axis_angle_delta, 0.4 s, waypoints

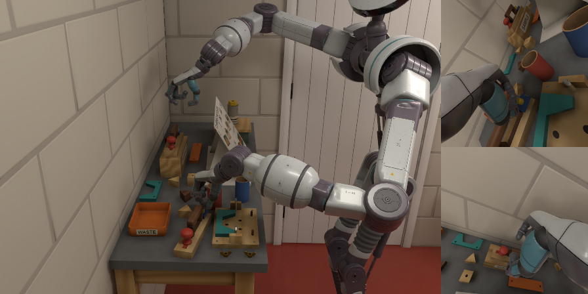R 759 -148 304, 6 13 -99, 96 -27 2, 23, tips 24 28 133, 25 88 135, 8 54 93. L 695 263 67, 29 11 -95, -59 80 -9, 0, tips 24 -50 133, 29 -63 134, 9 -56 79. Base. Camera 692 1511 815, -5 -92 -39, -100 5 0

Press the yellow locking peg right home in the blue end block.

right position: 0.0 0.0 0.0; gripper: 2.3; thumb: 0.0 -0.1 0.0; index: 0.0 0.0 0.0; middle: 0.0 0.0 0.0
left position: -1.8 0.7 9.0; rotation: 0.96 0.20 0.19 0.1; gripper: 2.2; thumb: 0.0 2.2 0.1; index: -0.3 -2.5 0.1; middle: 0.0 0.1 1.3
base: 0.0 0.0 0.0
